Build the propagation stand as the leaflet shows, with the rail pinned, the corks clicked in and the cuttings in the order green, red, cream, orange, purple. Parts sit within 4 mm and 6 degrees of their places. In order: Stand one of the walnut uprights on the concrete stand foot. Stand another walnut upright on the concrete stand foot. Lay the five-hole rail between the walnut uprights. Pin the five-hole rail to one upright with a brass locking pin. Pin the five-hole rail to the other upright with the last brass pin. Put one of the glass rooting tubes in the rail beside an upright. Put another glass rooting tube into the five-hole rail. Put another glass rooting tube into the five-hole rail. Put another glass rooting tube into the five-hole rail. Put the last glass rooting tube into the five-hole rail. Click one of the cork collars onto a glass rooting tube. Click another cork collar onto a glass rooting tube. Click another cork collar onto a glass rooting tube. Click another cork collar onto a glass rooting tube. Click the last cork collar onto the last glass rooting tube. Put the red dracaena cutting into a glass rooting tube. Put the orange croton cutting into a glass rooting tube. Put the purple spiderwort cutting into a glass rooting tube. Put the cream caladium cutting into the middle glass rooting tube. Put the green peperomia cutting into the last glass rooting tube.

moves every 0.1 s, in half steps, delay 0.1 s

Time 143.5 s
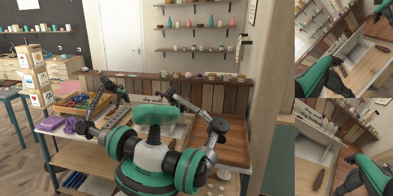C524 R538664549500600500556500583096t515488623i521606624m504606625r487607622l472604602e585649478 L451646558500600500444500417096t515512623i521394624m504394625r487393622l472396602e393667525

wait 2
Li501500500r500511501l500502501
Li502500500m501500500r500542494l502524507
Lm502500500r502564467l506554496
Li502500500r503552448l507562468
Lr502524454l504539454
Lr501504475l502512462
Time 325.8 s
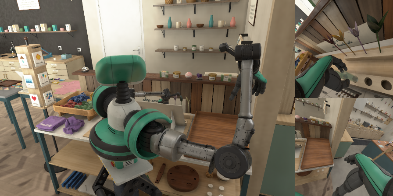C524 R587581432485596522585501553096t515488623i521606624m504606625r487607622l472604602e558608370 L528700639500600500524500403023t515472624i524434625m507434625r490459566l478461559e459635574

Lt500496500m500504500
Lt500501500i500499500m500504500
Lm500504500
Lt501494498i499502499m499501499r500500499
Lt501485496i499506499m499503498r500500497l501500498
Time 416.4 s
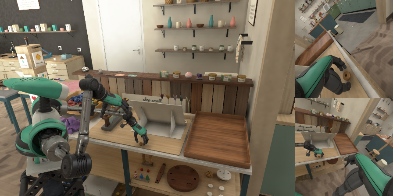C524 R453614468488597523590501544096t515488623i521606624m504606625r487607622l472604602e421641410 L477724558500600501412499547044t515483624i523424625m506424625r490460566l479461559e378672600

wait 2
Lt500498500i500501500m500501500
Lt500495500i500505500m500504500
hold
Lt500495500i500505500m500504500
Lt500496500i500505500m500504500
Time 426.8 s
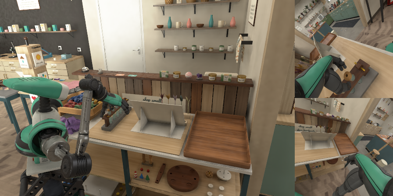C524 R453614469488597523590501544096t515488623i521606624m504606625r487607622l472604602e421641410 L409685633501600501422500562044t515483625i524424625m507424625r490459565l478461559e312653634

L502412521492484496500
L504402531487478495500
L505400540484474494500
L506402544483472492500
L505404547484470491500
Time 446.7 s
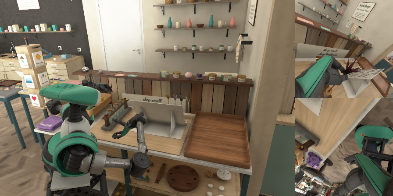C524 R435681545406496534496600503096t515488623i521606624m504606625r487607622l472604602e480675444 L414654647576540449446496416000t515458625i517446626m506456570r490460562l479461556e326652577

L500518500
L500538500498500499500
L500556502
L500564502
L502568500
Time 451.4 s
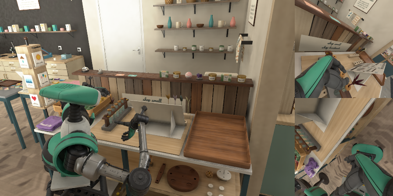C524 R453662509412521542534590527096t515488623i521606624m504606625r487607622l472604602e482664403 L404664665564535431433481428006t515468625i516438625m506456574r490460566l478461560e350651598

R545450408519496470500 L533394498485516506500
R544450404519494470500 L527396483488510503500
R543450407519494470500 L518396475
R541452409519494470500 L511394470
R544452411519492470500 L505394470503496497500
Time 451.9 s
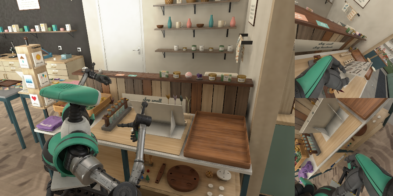C524 R464651486418536545554573541096t515488623i521606624m504606625r487607622l472604602e473659384 L410638662557531424429473435006t515468625i516438625m506456574r490460566l478461560e362643603

R546450412520490472500e446474439 L500394469509492496500
R547450414522490472500 L490392469511488495500
R547448414522490472500 L483390473513486493500
R545450415522488472500 L479392481516484492500
R543452415522488472500 L476396487518482491500
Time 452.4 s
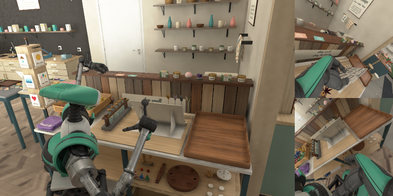C524 R477638462426548547567546558096t515488623i521606624m504606625r487607622l472604602e458653368 L408609654566536434435483426006t515468625i516438625m506456574r490460566l478461560e360641602

R542452413520488474500 L480414495516482492500
R542448413521486476500 L485438498515484494500
R542446413523486476500e493492496 L492466500509492496500
R542448413523486476500e507500504
R541448416519488479500e526504514 L500498502500500500500
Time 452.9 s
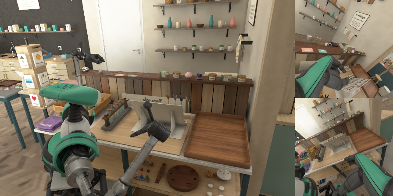C524 R490622436434556550566512574096t515488623i521606624m504606625r487607622l472604602e451649363 L404592654576539448445496417006t515468625i516438625m506456574r490460566l478461560e368635604

R537448419517488484500 Le497500497
R531454435512492489500
R523462453
R512478474
hold
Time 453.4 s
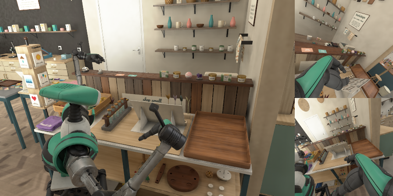C524 R498612420436557552563499578096t515488623i521606624m504606625r487607622l472604602e459648368 L404592654576540448445496416006t515468625i516438625m506456574r490460566l478461560e368635604

R500498502
hold
hold
R500496498 L500496498
R498486499e506494509 L497486497e496492499
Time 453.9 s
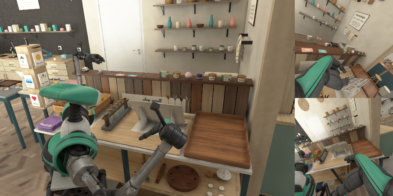C524 R498611420436557552563500578096t515488623i521606624m504606625r487607622l472604602e460648369 L404592654576540448445496416006t515468625i516438625m506456574r490460566l478461560e368635604

R496476499e507484511 L497474497e491480498
R496466499e504470509 L496464499e489468497
R498458499e505462511 L494458501500500498500e491460498
R498448499e507454513 L498448500e500450498
R500442500500500498500e510450516 L502442500e514438499
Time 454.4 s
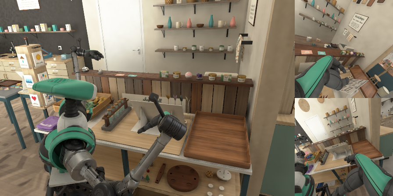C524 R497602420436557552563500578096t515488623i521606624m504606625r487607622l472604602e461642371 L403583653576539448445496416006t515468625i516438625m506456574r490460566l478461560e366628603

R502454501e505456511 L502452501e508448498
R502462501e500460506 L502460501e496460499
R500458500e500456506 L500456500e493458498
R498458500e499456504 L498456500e491458498
R500460500e499458504 L498460500e493460498
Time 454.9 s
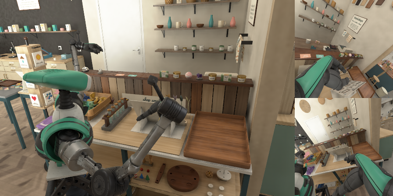C524 R497588420436558552563499578096t515488623i521606624m504606625r487607622l472604602e462628375 L403568653576539448445496416006t515468625i516438625m506456574r490460566l478461560e367612603

R502462500e500460506 L500462500e498462499
R502460500e500460506 L502460501e498460499
R502458500e499456504 L504456501e496456499
R500460500e499456504 L500458500e496458499
R500460500e499456502 L500458500e496460499
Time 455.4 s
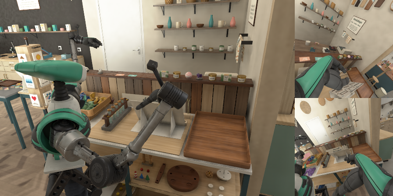C524 R498578420436557552563499578096t515488623i521606624m504606625r487607622l472604602e462618376 L404558653576539448445496417006t515468625i516438625m506456574r490460566l478461560e366603603

R500460500e499456502 L500460500e494460500
R500462502e499460502 L500462502e494460500
R502462501500500502500e499460504 L502462501e498460499
R502464500e501462504 L502462500500500502500e500462500
R502462500e499460502 L502460500e500460500
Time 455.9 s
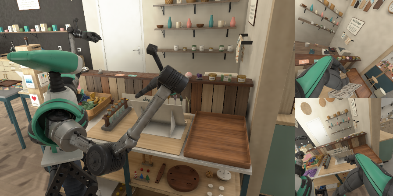C524 R498566420436557552563500578096t515488623i521606624m504606625r487607622l472604602e462605377 L404547653576539448445496416006t515468625i516438625m506456574r490460566l478461560e365590602

R500460500e498456500 L500458502e498458500
R500464500e495458497 L500464502e492466500
R500474500e495466495 L500474500e490476500
R500484500e497480497 L498482500e498484499
R500494500e500492500 Le506494499
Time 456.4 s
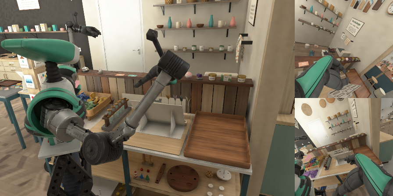C524 R498558420436557552563500578096t515488623i521606624m504606625r487607622l472604602e461596377 L404538654576540448445496416006t515468625i516438625m506456574r490460566l478461560e364582602

L502500500
hold
hold
hold
B501499499
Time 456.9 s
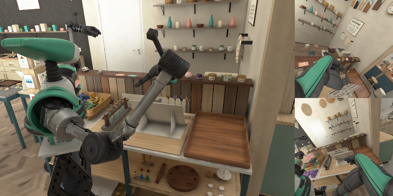C524 R498558420436557552563500578096t515488623i521606624m504606625r487607622l472604602e461596376 L404538654576540448445496416006t515468625i516438625m506456574r490460566l478461560e365581602

B506492492
B514479480
B522468470
B525464465
B523467468
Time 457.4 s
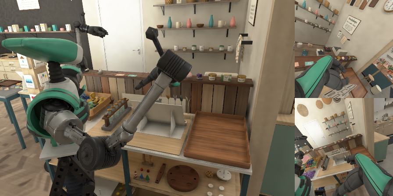C524 R501557406440558556568500574096t515488623i521606624m504606625r487607622l472604602e463596366 L424539646572539443440496420006t515468625i516438625m506456574r490460566l478461560e379581597

B516476477
B508489489
B507496492
B515495486
B524492478
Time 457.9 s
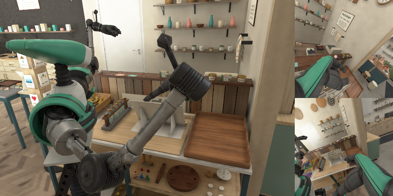C524 R506557390444557560573499569096t515488623i521606624m504606625r487607622l472604602e465596353 L445538635568539439434496425006t515468625i516438625m506456574r490460566l478461560e399581589

B530489473
B532487471
B530488473
B523491479
B512495489
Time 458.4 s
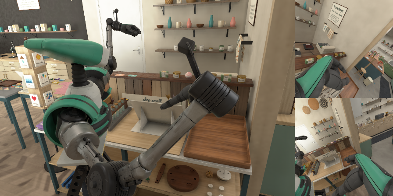C524 R521559373450556566579500561096t515488623i521606624m504606625r487607622l472604602e471596342 L486538623561541432427496432006t515468625i516438625m506456574r490460566l478461560e432581585

B505500495
B509503493
B518504486
B526504481
B532505477
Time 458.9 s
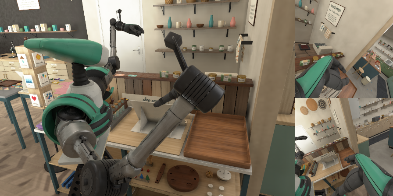C524 R517557374453558567582499558096t515488623i521606624m504606625r487607622l472604602e472596342 L490538625559539429424497435006t515468625i516438625m506456574r490460566l478461560e439581585

B534506475
B532506476
B528505479
B521504484
B512502491
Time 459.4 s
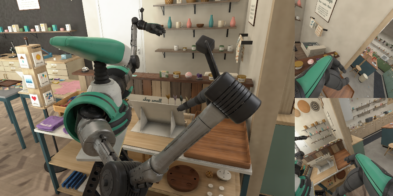C524 R531558369459557571586500550096t515488623i521606624m504606625r487607622l472604602e480596341 L527539621552540424419496442006t515468625i516438625m506456574r490460566l478461560e471581586

hold
hold
hold
hold
hold
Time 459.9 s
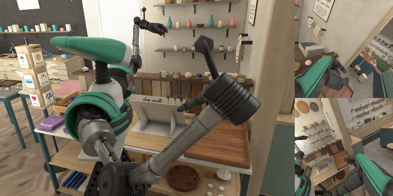C524 R530558367459557571587500550096t515488623i521606624m504606625r487607622l472604602e480596341 L528538619552540424418496442006t515468625i516438625m506456574r490460566l478461560e473581586

hold
hold
hold
hold
hold
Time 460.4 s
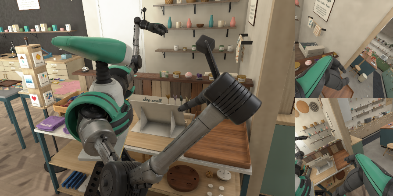C524 R531558368459557571587500550096t515488623i521606624m504606625r487607622l472604602e480596341 L529538620552540424419496442006t515468625i516438625m506456574r490460566l478461560e473581586

L506498508514492510500t500502500i499498500
L512496516528482522500
L515494524534476527500
L518496529537474528500
L518496536544474530500i500499500
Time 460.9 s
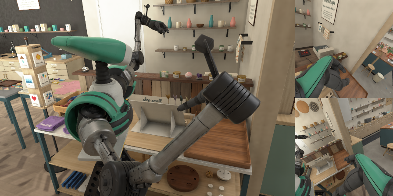C524 R531558368459557571587500550096t515488623i521606624m504606625r487607622l472604602e480596341 L531539626553565445429497429009t515470625i515437625m506456574r490460566l478461560e477572583

L517498544550476536500
L514502547552476539500
L512508545555476539500
L513512542553478541500
L509516537552482542500
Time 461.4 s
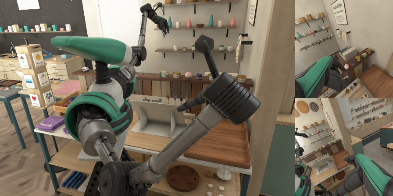C524 R531558368459557571587500550096t515488623i521606624m504606625r487607622l472604602e480596341 L534541639530595493445511417009t515470625i515436625m506456574r490460566l478461560e482566579

L505518535552484542500
L504522534550486543500
L500526532548488544500
L499530530547490545500
L499532530544492545500
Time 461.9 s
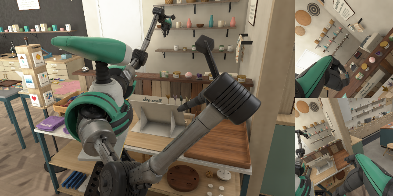C524 R531558368459557571587500550096t515488623i521606624m504606625r487607622l472604602e480596341 L533547650487591539447527420009t515470625i515436625m506456574r490460566l478461560e482575582

L498534531542492546500
L495536528542492549500
L493538525540494550500
L491542526538494549500
L488546528536494551500
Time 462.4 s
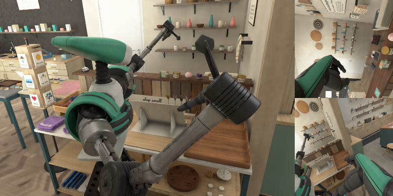C524 R531558368459557571587500550096t515488623i521606624m504606625r487607622l472604602e480596341 L530556659448555566438530427009t515470625i515436625m506456574r490460566l478461560e474584586

L488546528534494552500
L487546526533494553500
L485548523531496554500
L483552522531496554500
L483554522529496555500
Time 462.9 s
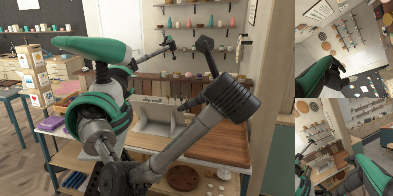C524 R531558368459557571587500550096t515488623i521606624m504606625r487607622l472604602e480596341 L525567666430500572429517431009t515470625i515436625m506456574r490460566l478461560e464587588

L483554522528496556500
L482556520528494556500
L481558521527494555500
L486540515517498537500
L495514506505500514500
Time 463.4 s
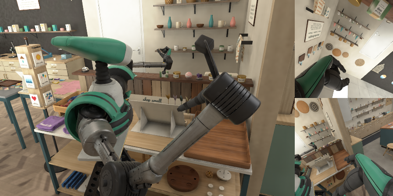C524 R531558368459557571587500550096t515488623i521606624m504606625r487607622l472604602e480596341 L521579670439453564428499430009t515470625i515436625m506456574r490460566l478461560e458587589

hold
L500498497
L499500498501500502500
L492520506509498520500
L483544514518494543500
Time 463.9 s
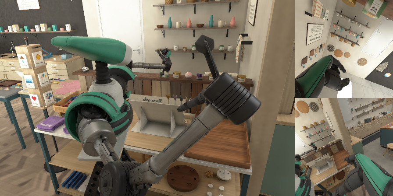C524 R531558368459557571587500550096t515488623i521606624m504606625r487607622l472604602e480596341 L521580670441449563428497430009t515470625i515436625m506456574r490460566l478461560e458587589

L477556519522494555500
L476560517522496558500e488502501
L475562513520496559500e491506501
L475564510520494559500
L475564510520494559500
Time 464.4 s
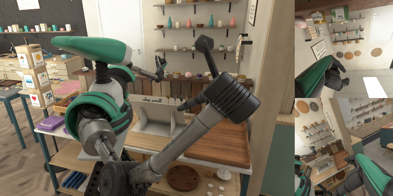C524 R531558368459557571587500550096t515488623i521606624m504606625r487607622l472604602e480596341 L516597674481413545442473423009t515470625i515436625m506456574r490460566l478461560e456588589

L478566511520496559500
L478566511520498559500
L479564508518496561500
L477564506518496561500
L478564503518498561500
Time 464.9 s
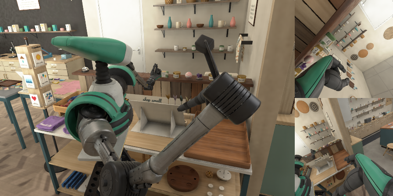C524 R531558368459557571587500550096t515488623i521606624m504606625r487607622l472604602e480596341 L512615676533410528464461415009t515470625i515436625m506456574r490460566l478461560e459591589

L482568503517498559500
L484568502517498559500
L488570501517500562500
L492572499517500562500
L495574496517500562500
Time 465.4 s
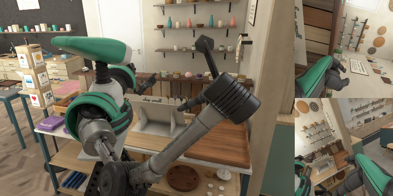C524 R531558368459557571587500550096t515488623i521606624m504606625r487607622l472604602e480596341 L509636675578440515488461409009t515470625i515436625m506456574r490460566l478461560e462596588

L497576495517502562500
L500578493515504563500
L504580488515504563500
L510580486515506563500
L517582486514508564500
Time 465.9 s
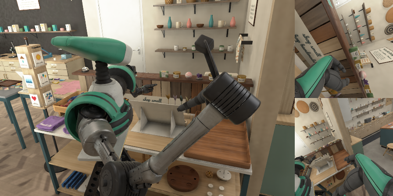C524 R531558368459557571587500550096t515488623i521606624m504606625r487607622l472604602e480596341 L511660672600493506504473404009t515470625i515436625m506456574r490460566l478461560e463599588

L530584486512510565500
L541584485512512565500
L550578487513512560500
L555570488511512554500
L553550492508508539500
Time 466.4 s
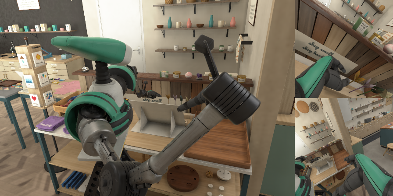C524 R531558368459557571587500550096t515488623i521606624m504606625r487607622l472604602e480596341 L522684669588548498504487401009t515470625i515436625m506456574r490460566l478461560e466601587

L550530494503504522500
L532514497
L512504499
hold
hold
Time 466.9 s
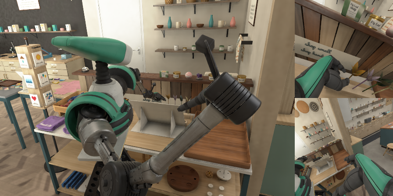C524 R531558368459557571587500550096t515488623i521606624m504606625r487607622l472604602e480596341 L529689668583556497504489401009t515470625i515436625m506456574r490460566l478461560e469604586

hold
hold
L501500502
hold
hold
L498500501
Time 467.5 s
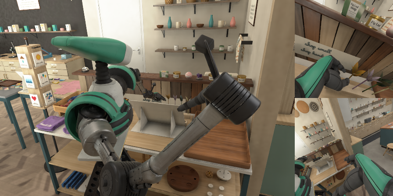C524 R531558368459557571587500550096t515488623i521606624m504606625r487607622l472604602e480596341 L529689668583556497504489401009t515470625i515436625m506456574r490460566l478461560e469605586

hold
L500500500
L513502501
L526506501
L530508501
